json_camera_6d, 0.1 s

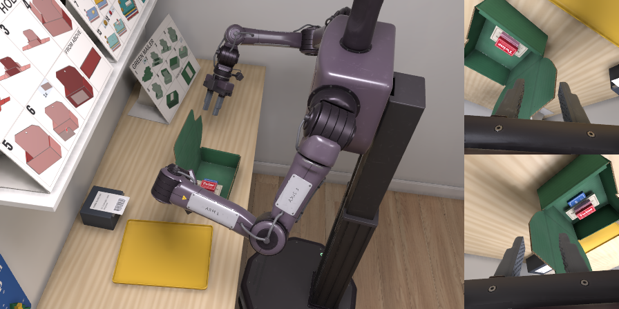R -80 -168 1718, -31 91 28, 69 42 -59, 44. L -169 101 1462, -6 17 98, -94 33 -12, 44. Base. Camera 1349, 5 -68 -73
{"right": {"position": [-0.080, -0.168, 1.718], "rotation": [0.656, -0.007, 0.755, 0.686, 0.422, -0.593], "gripper": 0.044}, "left": {"position": [-0.169, 0.101, 1.462], "rotation": [0.341, 0.929, -0.142, -0.938, 0.326, -0.118], "gripper": 0.044}, "base": [0.000, 0.000, 0.000]}

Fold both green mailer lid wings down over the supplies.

{"right": {"position": [-0.092, -0.172, 1.713], "rotation": [0.560, -0.079, 0.824, 0.791, 0.347, -0.504], "gripper": 0.044}, "left": {"position": [-0.179, 0.093, 1.462], "rotation": [0.199, 0.965, -0.169, -0.980, 0.199, -0.020], "gripper": 0.044}, "base": [0.000, 0.000, 0.000]}
